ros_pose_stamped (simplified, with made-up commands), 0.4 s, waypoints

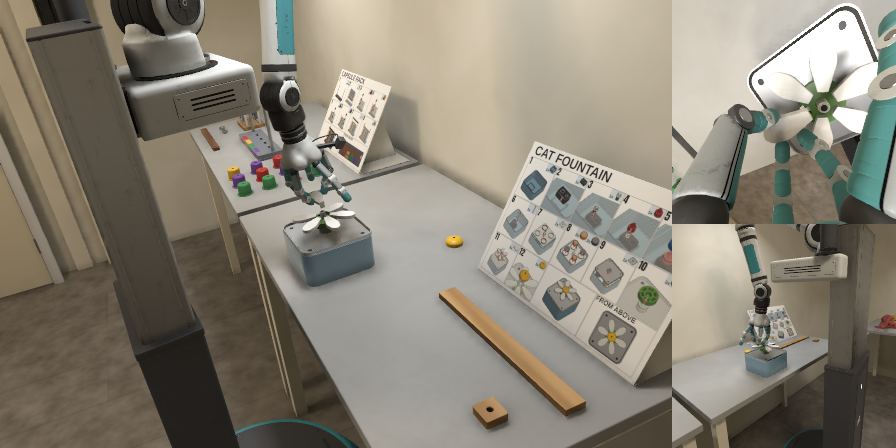R 330 134 169, 18 4 -98, -98 5 -18, 30, tips 0 -22 149, 112 -36 130, 14 19 149, -15 17 148, -86 -28 147. Base. Camera -122 -983 686, 36 82 -45, 87 -46 -14
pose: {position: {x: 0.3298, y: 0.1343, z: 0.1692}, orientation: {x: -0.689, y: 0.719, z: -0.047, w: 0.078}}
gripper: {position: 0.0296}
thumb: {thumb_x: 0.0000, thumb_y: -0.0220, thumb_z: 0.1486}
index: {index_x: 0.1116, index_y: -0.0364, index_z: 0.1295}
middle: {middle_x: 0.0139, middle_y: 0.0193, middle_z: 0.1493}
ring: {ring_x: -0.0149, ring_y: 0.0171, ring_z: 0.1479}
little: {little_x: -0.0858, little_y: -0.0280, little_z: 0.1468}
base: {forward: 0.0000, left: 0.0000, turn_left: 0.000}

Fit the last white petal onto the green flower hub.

pose: {position: {x: 0.3198, y: 0.1353, z: 0.1627}, orientation: {x: -0.709, y: 0.698, z: -0.049, w: 0.084}}
gripper: {position: 0.0150}
thumb: {thumb_x: 0.0000, thumb_y: -0.0193, thumb_z: 0.1478}
index: {index_x: 0.1115, index_y: -0.0365, index_z: 0.1296}
middle: {middle_x: 0.0135, middle_y: 0.0177, middle_z: 0.1488}
ring: {ring_x: -0.0123, ring_y: 0.0125, ring_z: 0.1459}
little: {little_x: -0.0860, little_y: -0.0282, little_z: 0.1463}
base: {forward: 0.0000, left: 0.0001, turn_left: 0.000}
